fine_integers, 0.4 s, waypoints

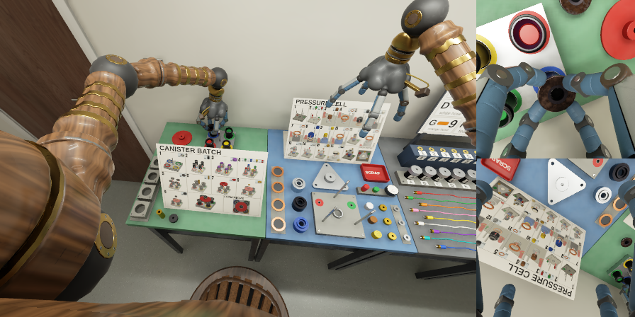R 748 -218 1236, 0 0 -100, 0 100 0, 195, tips 0 -110 179, 109 0 179, 0 109 179, -109 0 179. L 773 381 934, -11 16 -98, -58 79 20, 36, tips 0 26 175, 31 1 178, 0 -29 176, -35 0 178. Base. Camera 102 18 1721, 55 18 -82, 31 -95 0
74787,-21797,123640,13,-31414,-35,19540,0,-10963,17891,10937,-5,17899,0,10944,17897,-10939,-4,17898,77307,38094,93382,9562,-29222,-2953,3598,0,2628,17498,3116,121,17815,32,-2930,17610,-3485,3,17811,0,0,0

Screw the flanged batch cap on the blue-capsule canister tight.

75045,-21599,123556,6,-31401,-14,19540,0,-10955,17894,10935,-12,17901,0,10935,17901,-10935,-12,17901,76814,38582,91082,9524,-29175,-2803,2100,0,886,16565,-371,-40,15829,15,27,16045,-62,-16,16029,0,0,0
